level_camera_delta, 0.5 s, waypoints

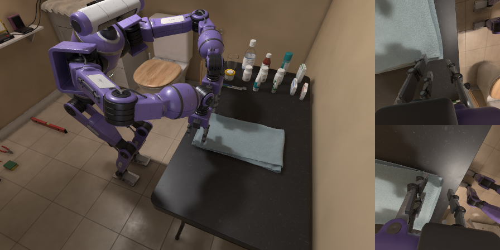R 44 776 671, -7 100 2, -96 -7 28, 58. L 123 744 864, 1 100 0, -93 1 38, 42. Camera 833, 0 72 69, 100 0 0

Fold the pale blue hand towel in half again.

R487462489497511492492 L500500501
